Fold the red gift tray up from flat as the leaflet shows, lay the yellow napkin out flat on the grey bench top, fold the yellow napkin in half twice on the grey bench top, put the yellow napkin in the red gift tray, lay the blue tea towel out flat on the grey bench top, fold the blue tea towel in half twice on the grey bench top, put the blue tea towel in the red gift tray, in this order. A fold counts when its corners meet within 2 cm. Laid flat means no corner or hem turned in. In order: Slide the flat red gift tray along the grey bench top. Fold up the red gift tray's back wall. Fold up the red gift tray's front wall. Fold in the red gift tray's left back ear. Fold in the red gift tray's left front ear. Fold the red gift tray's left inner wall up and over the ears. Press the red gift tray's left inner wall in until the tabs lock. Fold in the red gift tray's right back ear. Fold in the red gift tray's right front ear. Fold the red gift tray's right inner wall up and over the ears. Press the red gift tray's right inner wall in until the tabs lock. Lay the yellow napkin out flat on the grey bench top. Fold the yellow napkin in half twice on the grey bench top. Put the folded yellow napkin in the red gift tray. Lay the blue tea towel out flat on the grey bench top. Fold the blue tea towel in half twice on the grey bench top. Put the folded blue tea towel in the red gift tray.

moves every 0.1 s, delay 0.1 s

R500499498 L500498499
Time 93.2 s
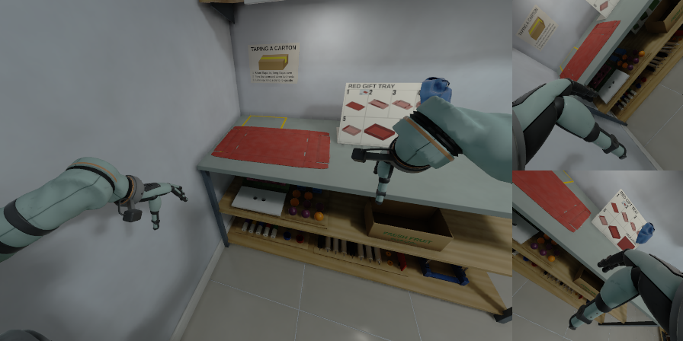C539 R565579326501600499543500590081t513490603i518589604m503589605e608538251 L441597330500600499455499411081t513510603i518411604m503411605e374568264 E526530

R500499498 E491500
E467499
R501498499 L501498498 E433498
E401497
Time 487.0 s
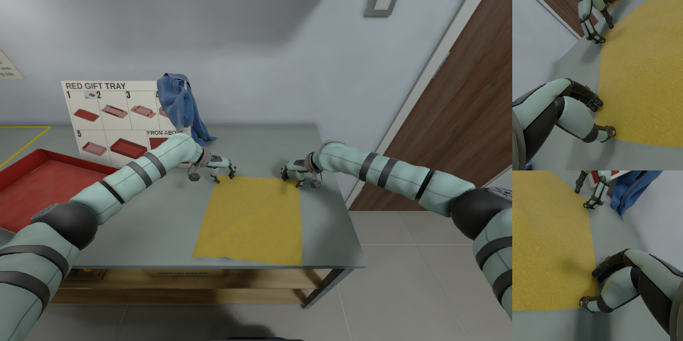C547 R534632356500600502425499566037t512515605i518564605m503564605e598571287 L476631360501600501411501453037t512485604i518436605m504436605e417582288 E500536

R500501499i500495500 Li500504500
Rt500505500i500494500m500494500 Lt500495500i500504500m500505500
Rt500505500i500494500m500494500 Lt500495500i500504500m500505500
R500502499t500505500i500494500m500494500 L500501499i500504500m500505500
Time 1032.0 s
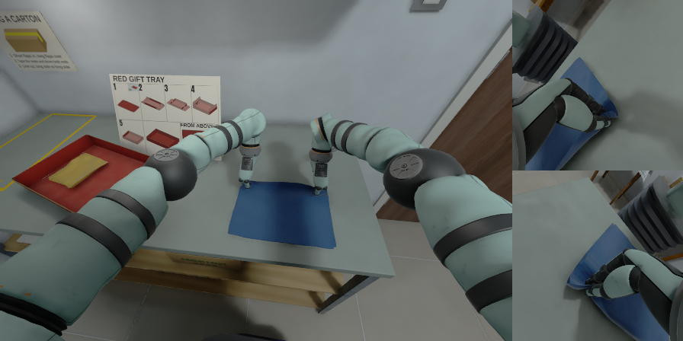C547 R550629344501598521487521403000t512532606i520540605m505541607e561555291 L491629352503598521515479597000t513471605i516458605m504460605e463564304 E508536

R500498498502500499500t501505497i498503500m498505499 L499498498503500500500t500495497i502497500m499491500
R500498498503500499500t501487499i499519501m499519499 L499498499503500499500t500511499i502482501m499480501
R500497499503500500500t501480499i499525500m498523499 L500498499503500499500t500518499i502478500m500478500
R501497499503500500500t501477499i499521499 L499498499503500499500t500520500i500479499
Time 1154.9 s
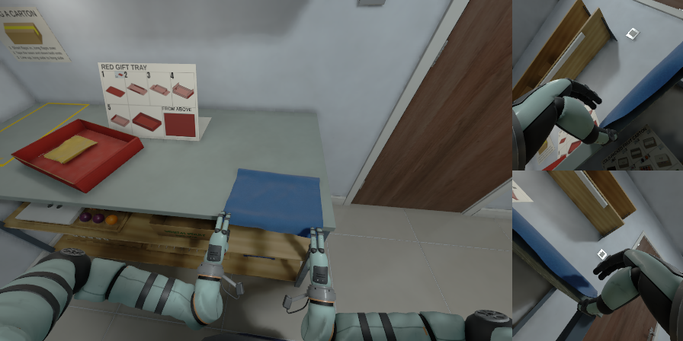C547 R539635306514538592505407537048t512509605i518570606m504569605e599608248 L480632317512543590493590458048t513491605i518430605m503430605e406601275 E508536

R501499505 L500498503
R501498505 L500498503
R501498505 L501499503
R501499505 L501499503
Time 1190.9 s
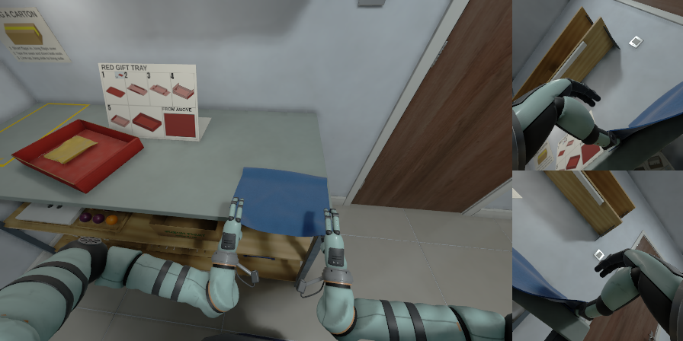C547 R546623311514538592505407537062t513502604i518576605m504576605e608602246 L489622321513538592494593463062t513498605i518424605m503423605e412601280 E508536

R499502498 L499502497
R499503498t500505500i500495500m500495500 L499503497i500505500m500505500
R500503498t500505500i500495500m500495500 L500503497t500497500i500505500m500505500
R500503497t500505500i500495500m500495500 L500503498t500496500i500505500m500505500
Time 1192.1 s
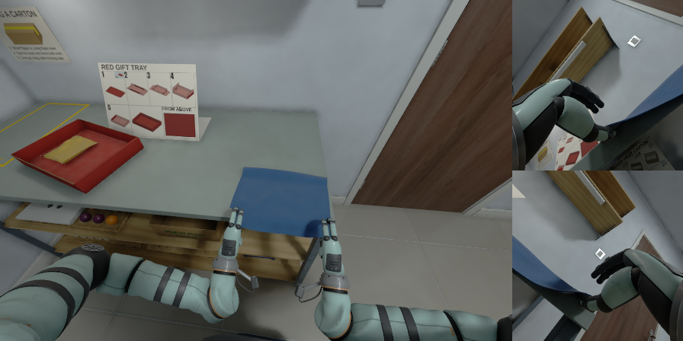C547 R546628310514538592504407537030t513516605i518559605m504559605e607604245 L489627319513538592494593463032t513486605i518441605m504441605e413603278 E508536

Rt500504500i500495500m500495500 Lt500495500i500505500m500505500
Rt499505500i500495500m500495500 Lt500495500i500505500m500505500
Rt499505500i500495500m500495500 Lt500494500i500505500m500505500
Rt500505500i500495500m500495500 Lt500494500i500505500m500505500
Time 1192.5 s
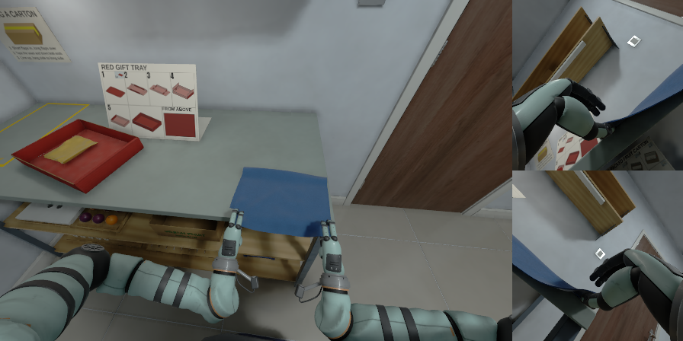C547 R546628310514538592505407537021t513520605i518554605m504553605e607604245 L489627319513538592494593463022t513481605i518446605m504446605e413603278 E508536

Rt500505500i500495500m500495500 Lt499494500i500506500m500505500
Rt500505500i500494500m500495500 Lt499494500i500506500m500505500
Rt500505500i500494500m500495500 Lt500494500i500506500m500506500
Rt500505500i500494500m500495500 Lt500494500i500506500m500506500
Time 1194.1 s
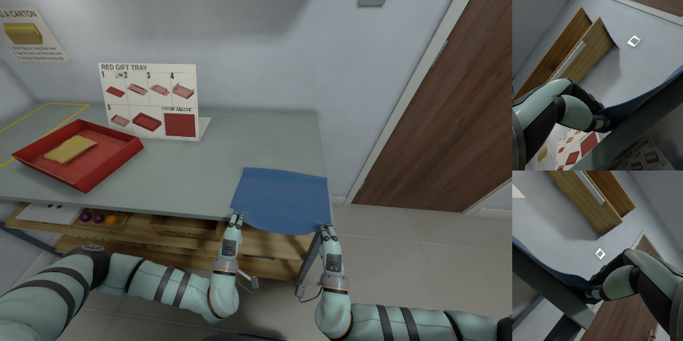C547 R546628310514538592505407537000t513529606i518539605m505542608e607604245 L489627319513538592494593463000t513470605i518458605m504458606e413603278 E508536

hold
hold
hold
hold
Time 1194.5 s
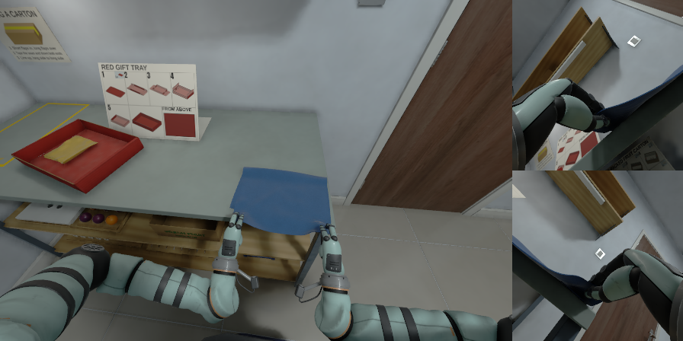C547 R546628310514538592505407537000t512529606i518539605m503542607e607604245 L489627319513538592494593463000t513470605i518458605m504458606e413603278 E508536

hold
hold
hold
hold
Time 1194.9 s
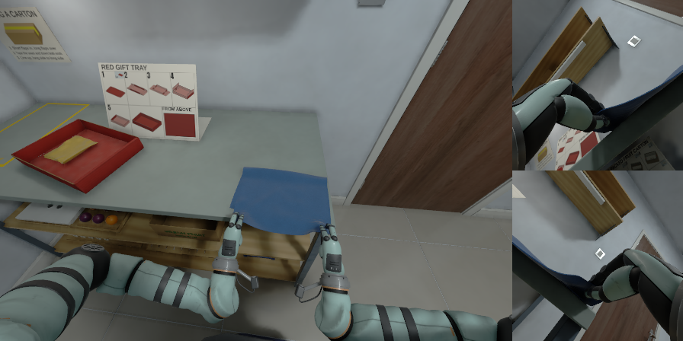C547 R546628310514538592505407537000t512529606i518539605m503542607e607604245 L489627319513538592494593463000t513470605i518458605m504458606e413603278 E508536

hold
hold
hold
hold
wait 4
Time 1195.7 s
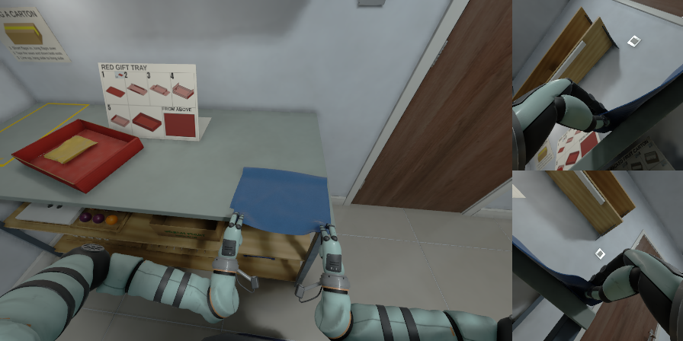C547 R546628310514538592505407537000t512529606i518539605m503542607e607604245 L489627319513538592494593463000t513470605i518458605m504458606e413603278 E508536

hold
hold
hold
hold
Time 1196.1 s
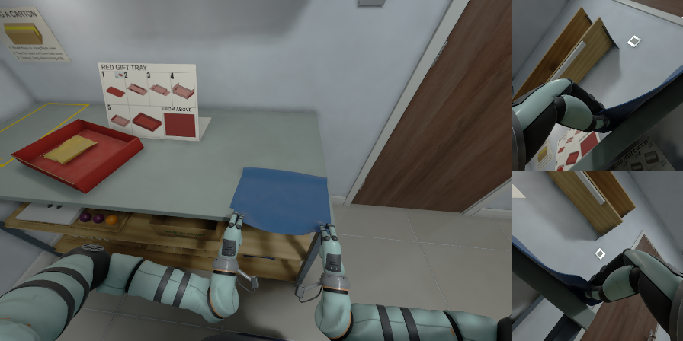C547 R546628310514538592505407537000t512529606i518539605m503542607e607604245 L489627319513538592494593463000t513470605i518458605m504458606e413603278 E508536

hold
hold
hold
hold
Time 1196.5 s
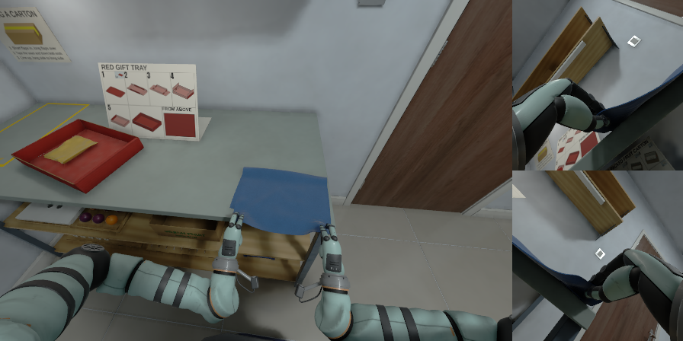C547 R546628310514538592504407537000t512529606i518539605m503542607e607604245 L489627319513538592494593463000t513470605i518458605m504458606e413603278 E508536

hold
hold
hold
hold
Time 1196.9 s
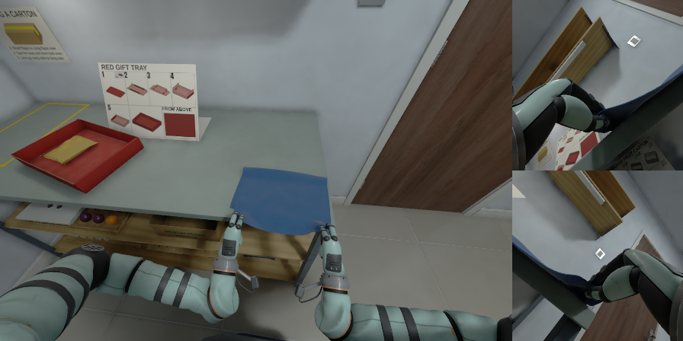C547 R546628310514538592504407537000t512529606i518539605m503542607e607604245 L489627319513538592494593463000t513470605i518458605m504458606e413603278 E508536

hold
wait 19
R500494501499500500500 L500494501499500500500
R500489504497500500500 L500489504497500500500
R501483507496500501500 L501483506496500500500
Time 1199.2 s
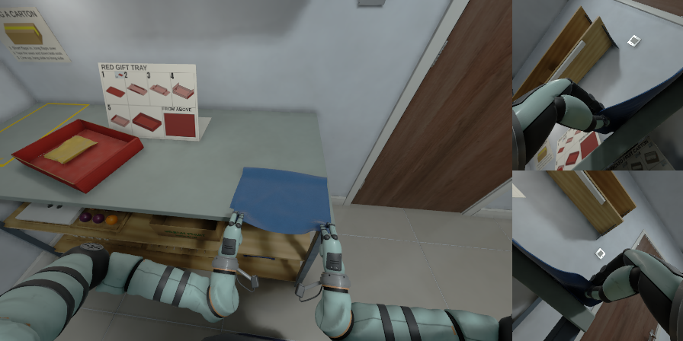C547 R546626311514540591505408539000t512529606i518539605m503541607e607603246 L489625320513540591494592461000t513470605i518458605m504458606e412602279 E508536

R501479508495500501500e507487510 L501479508495500501500e497485512
R500478509495500500500 L501478509495500501500
R500478510494500500500 L501478509495500501500
R501478510494500501500t501518494 L500479509494500501500
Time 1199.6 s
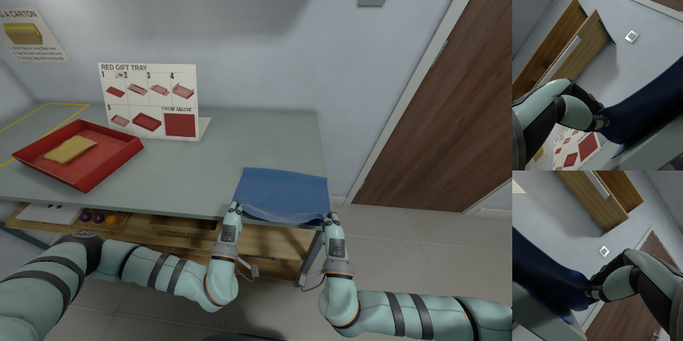C547 R546618315514547587505412547000t513530606i518540605m503539606e610597250 L490617324512547587492588453000t513470605i518458605m504458606e411596283 E508536

R501479510495500501500 L500479510494500500500
R501480512495500501500e503485512 L501480511494500500500e498484511
R501481513495500501500 L501480513494500501500
R501481514494500501500 L501480514494500501500
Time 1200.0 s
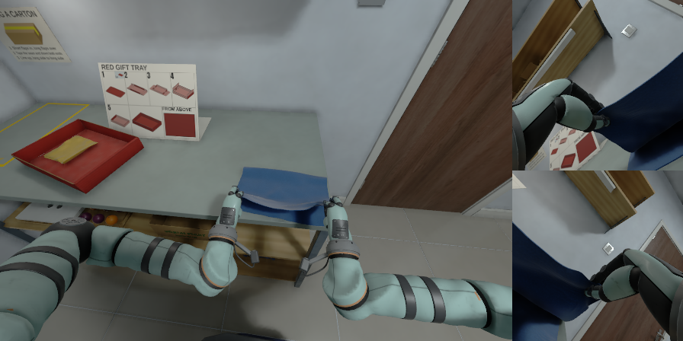C547 R547610320513554583507416553000t513530606i518540605m503539606e612592253 L490610328512554583492584446000t513470605i518458605m504458606e409591286 E508536

R502480515494500501500 L501482513494500501500
R502479514494500500500 L501482513494500501500
R501481513494500500500 L501481514494500501500e500482510
R502482513495500501500e501483511 L501481514494500501500
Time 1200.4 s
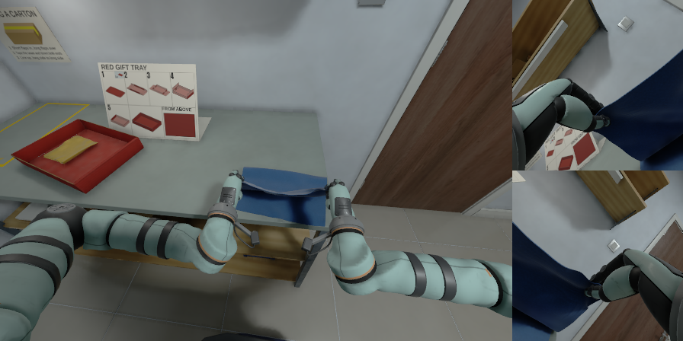C547 R548602327512563577508422562000t513530606i518540605m503539606e613585258 L491601335510563577490577437000t513470605i518458605m504458606e408582291 E508536

R502482514495500501500 L501481515494500500500
R501482515494500501500 L502482515494500500500
R500483515494500501500 L501483516494500501500
R500484516494500501500 L501484517494500501500e502480509
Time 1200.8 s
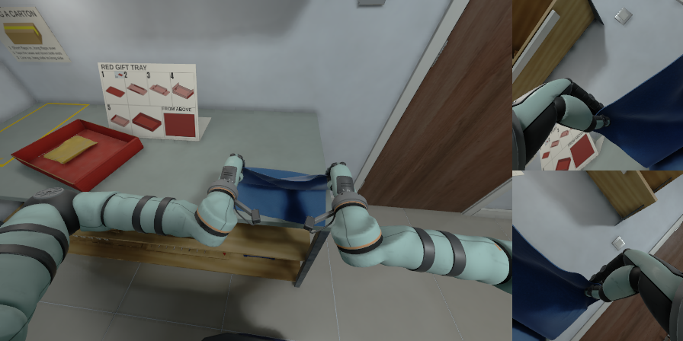C547 R548596333511568572509427568000t513530606i518540605m503539606e613580261 L491595341510570571490572431000t513470605i518458605m504458606e409577294 E508536

R501485517494500501500 L501485517495500501500
R502486518494500501500e498482510 L501486517495500501500
R502487519494500500500 L501486518494500500500
R502488519495500500500 L502486519494500500500
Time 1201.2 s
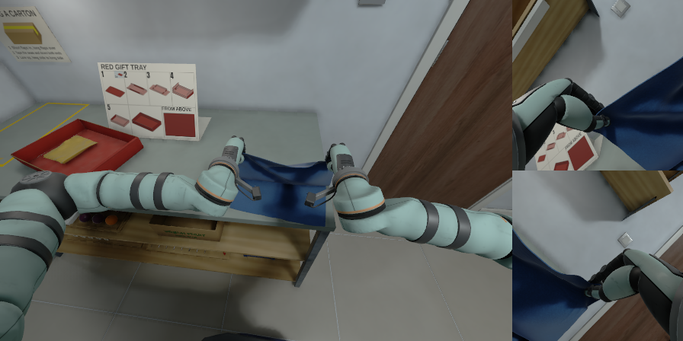C547 R549590342511576564510435575000t513530606i518540605m503539606e612571267 L492589351509576564489564424000t513470605i518458605m504458606e410567297 E508536

R502488520495500501500 L502487519495500501500
R502488520494500501500 L501488519495500501500e505483506
R501488519494500501500 L501488519494500501500
R502489519494500501500e494484510 L501489519494500501500
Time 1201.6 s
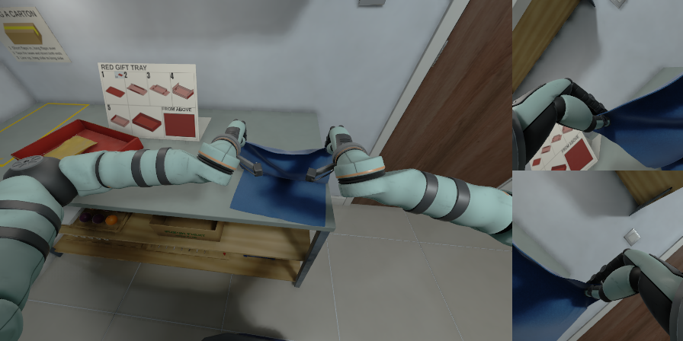C547 R550586351510581557511442581000t513530606i518540605m503539606e610566271 L493585360507582557488557419000t513470605i518458605m504458606e412560300 E508536

R503490519494500501500 L502491519495500500500
R502492521495500501500 L502492520495500500500
R501493522496500501500 L502492520496500501500
R501494521496500500500 L502494520496500501500
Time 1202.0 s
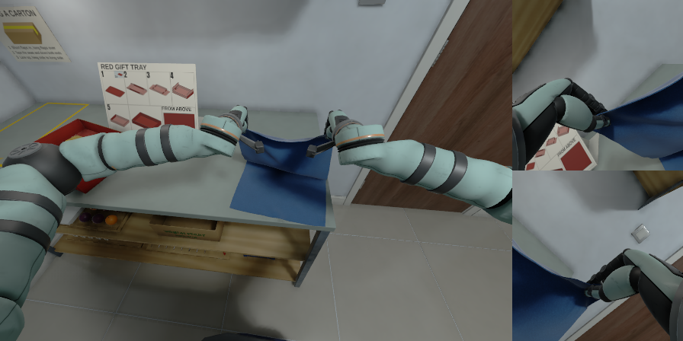C547 R551583359509586551512448585000t513530606i518540605m503539606e608561273 L494582368507586551488551415000t513470605i518458605m504458606e414557301 E508536

R501494521496500500500 L502496520496500500500e511492505
R501496521496500501500 L501497520496501500500
R502497521496500501500 L501497520496501500500
R502497521497500500500 L501497520497500500500
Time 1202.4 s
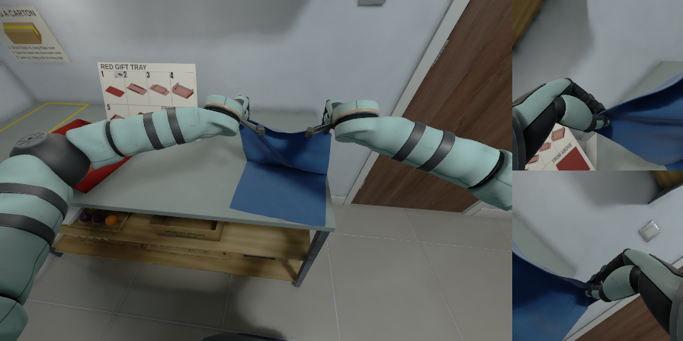C547 R551582370508589544512455589000t513530606i518540605m503539606e601557279 L495582378506590544487545411000t513470605i518458605m504458606e420553304 E508536

R502498521497500500500e484492510 L502496520497500501500
R502497522496500500500 L502496521496500501500
R501497521496499501500 L502496520496500500500
R501498516497500501500 L501498516497500500500
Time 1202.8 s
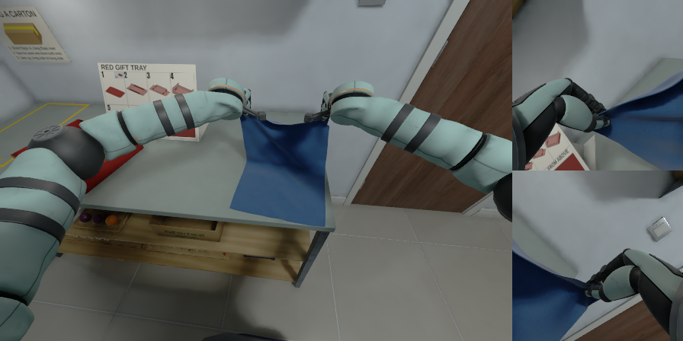C547 R552582380507592538512461591000t513530606i518540605m503539606e594554283 L496581388506592538486539409000t513470605i518458605m504458606e427551306 E508536

R502498511 L500498511
R501498504500500500500 L500498505
L500498500500500500500
R500498498
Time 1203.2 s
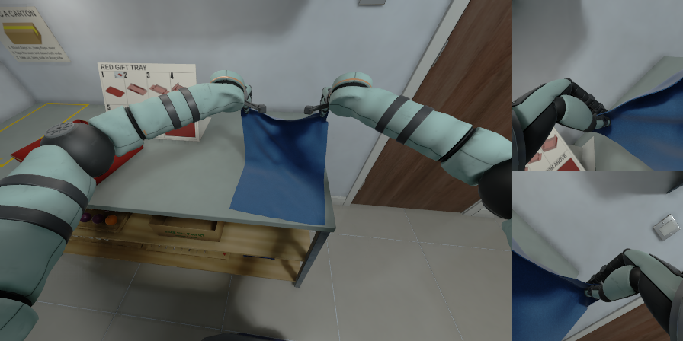C547 R553582383506593537512463592000t513530606i518540605m503539606e592554284 L496581391505593537486537408000t513470605i518458605m504458606e430551306 E508536

hold
hold
hold
hold
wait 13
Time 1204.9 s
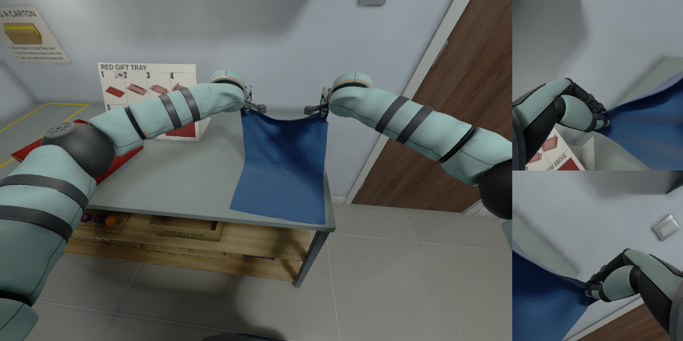C547 R553582383506593537512462592000t513530606i518540605m503539606e592554284 L496581391505593537486537408000t513470605i518458605m504458606e430551306 E508536

hold
hold
hold
hold
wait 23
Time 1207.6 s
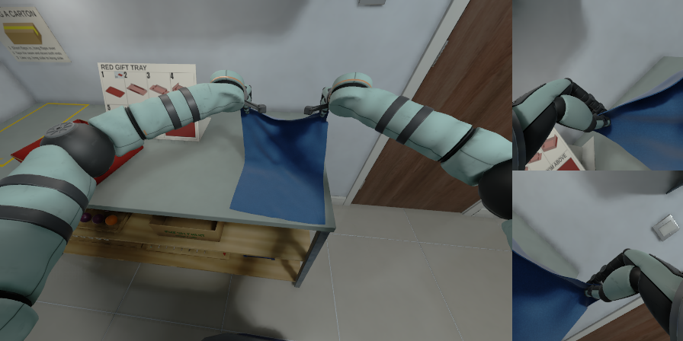C547 R553582383506593537512462592000t513530606i518540605m503539606e592554284 L496581391505593537486537408000t513470605i518458605m504458606e430551306 E508536

hold
hold
hold
hold
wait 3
